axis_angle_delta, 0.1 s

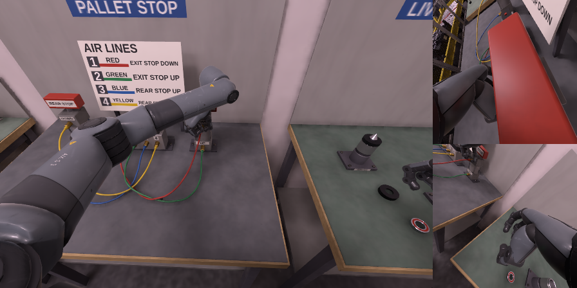R 432 -346 270, 0 1 -100, 90 44 1, 15, tips 17 24 108, 26 68 109, 6 44 75, -13 40 67. L 661 209 137, 14 -24 -96, 48 -83 28, 10, tips 15 -28 107, 26 -65 109, 6 -44 67, -13 -41 60. Base. Head 14 44. Camera 130 20 618, 70 17 -69, 24 -97 0

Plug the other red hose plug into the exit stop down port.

right position: 0.0 0.0 0.0; gripper: 1.5; thumb: 0.0 0.0 0.0; index: 0.0 0.0 0.0; middle: 0.0 0.0 0.0; ring: 0.0 0.0 0.0
left position: 0.0 0.0 0.0; thumb: 0.1 0.0 0.0; index: 0.0 -0.1 0.0; middle: 0.0 0.0 0.6; ring: 0.0 0.0 0.6
base: 0.0 0.0 0.0
head: -0.1 0.0
